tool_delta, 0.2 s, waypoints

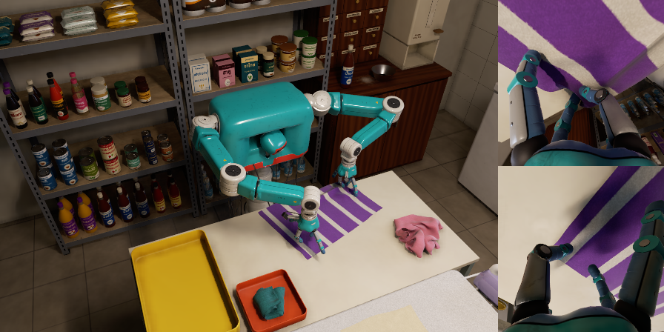R 197 1255 1052, 0 100 1, 83 0 56, 36, tips 0 -25 123, 96 0 109, 0 25 123, -96 0 108. L 407 1288 1382, 0 100 0, -86 0 -51, 0, tips 0 5 124, 75 0 122, 0 -8 126, -75 0 122. Base. Camera 1307, -1 64 76, 100 2 0

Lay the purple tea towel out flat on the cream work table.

R483511529500499495501t500500499i500500500m500500500r500500500 L500500500500500501500t500484490i500500500m500526482r500500500 B500500500
